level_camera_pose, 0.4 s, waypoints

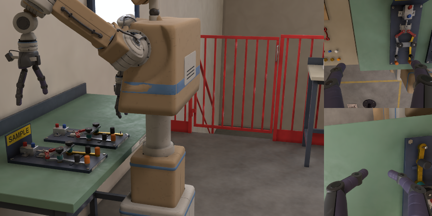R -181 532 1785, 0 100 -1, -41 -1 -91, 39, tips 0 -28 146, 0 28 147. L -424 319 1280, 0 100 0, 28 0 96, 126, tips 0 75 146, 0 -74 147. Base. Camera 1472, 0 27 96, 100 0 0
R455633696500600499459499409039t500500500i500500500 L394580570500600500528500596126t500500500i500500500 B500500500

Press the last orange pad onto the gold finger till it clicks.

R466634733501600500460500408039t500499499
